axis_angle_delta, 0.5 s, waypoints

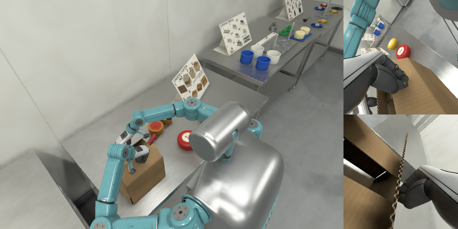R 607 68 966, 10 -1 -99, 37 93 3, 0, tips 10 46 121, 19 46 124, 3 50 125. L 438 91 1039, 15 -2 -99, 9 100 0, 0, tips 15 -41 123, 22 -51 126, 4 -48 123. Base. Camera -83 457 1946, 47 -54 -70, -78 -62 -4

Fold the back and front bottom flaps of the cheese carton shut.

right position: -0.2 0.1 -0.1; rotation: -0.19 0.41 0.89 0.2; thumb: 0.2 -0.6 0.0; index: 0.5 0.6 0.2; middle: -0.1 0.2 0.1
left position: 1.7 -0.2 -4.4; rotation: 0.05 -0.90 0.42 0.4; gripper: 0.1; thumb: 0.0 -0.2 -0.1; index: -0.1 0.1 -0.1; middle: -0.1 -0.2 0.1
base: 0.0 0.0 0.0
